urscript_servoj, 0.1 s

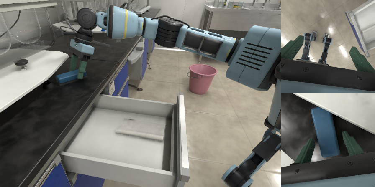R joints -29 115 73 40 109 -78 -34, 612 -685 825, 41 7 -91, 13 -99 -2, 66. L joints 159 -2 -68 74 115 -115 88, 428 -59 1026, 0 0 -100, 0 -100 0, 110. Torso joints 186. Camera 727 -69 1111, -48 -68 -55, -82 57 2
servoj([-0.5089, 2.0116, 1.2681, 0.6946, 1.9015, -1.3588, -0.5881]) # right
rq_move(101) # right
servoj([2.7810, -0.0369, -1.1925, 1.2967, 2.0134, -2.0118, 1.5346]) # left
rq_move(0) # left
set_torso([0.186])

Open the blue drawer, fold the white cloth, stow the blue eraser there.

servoj([-0.5283, 2.0185, 1.2680, 0.6843, 1.9125, -1.3431, -0.5950]) # right
